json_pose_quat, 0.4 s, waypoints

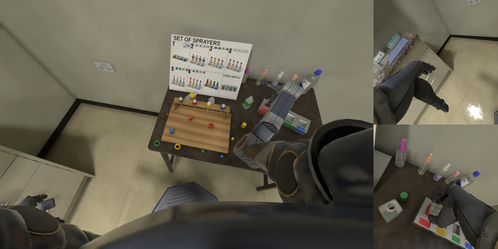R 490 -568 74, 3 1 -100, 68 -73 1, 31, tips 15 23 125, 23 69 126, 6 69 125, -10 43 56, -22 42 51. L 180 430 164, 0 0 -100, -77 -64 0, 96, tips 15 12 123, 21 -106 124, 4 -106 125, -13 -107 122, -28 -104 102. Base. Camera 95 -15 742, 46 -10 -88, -21 -98 0
{"right": {"position": [0.490, -0.568, 0.074], "rotation": [0.001, 0.931, 0.365, 0.016], "gripper": 0.031, "thumb": [0.015, 0.023, 0.125], "index": [0.023, 0.069, 0.126], "middle": [0.006, 0.069, 0.125], "ring": [-0.010, 0.043, 0.056], "little": [-0.022, 0.042, 0.051]}, "left": {"position": [0.180, 0.430, 0.164], "rotation": [0.001, 0.907, -0.422, 0.000], "gripper": 0.096, "thumb": [0.015, 0.012, 0.123], "index": [0.021, -0.106, 0.124], "middle": [0.004, -0.106, 0.125], "ring": [-0.013, -0.107, 0.122], "little": [-0.028, -0.104, 0.102]}, "base": [0.000, 0.000, 0.000]}

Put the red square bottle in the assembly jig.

{"right": {"position": [0.490, -0.568, 0.095], "gripper": 0.049, "thumb": [0.015, 0.014, 0.125], "index": [0.023, 0.078, 0.126], "middle": [0.006, 0.078, 0.125], "ring": [-0.009, 0.040, 0.059], "little": [-0.021, 0.040, 0.056]}, "left": {"position": [0.179, 0.430, 0.164]}}
